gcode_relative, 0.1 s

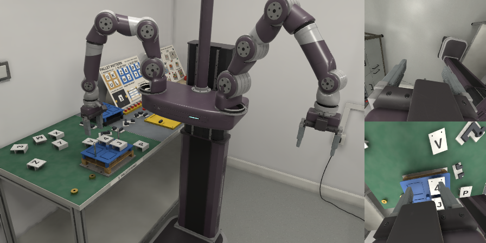R 220 -405 149, 0 0 -100, -100 1 0, 68. L 173 529 323, 0 0 -100, 0 -100 0, 94. Base. Camera 1167 547 817, -80 -42 -43, -48 88 4

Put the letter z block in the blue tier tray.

T1 G91 G1 X17.7 Y-13.6 Z-2.5 A0.3 B0.0 C0.7 S68.0
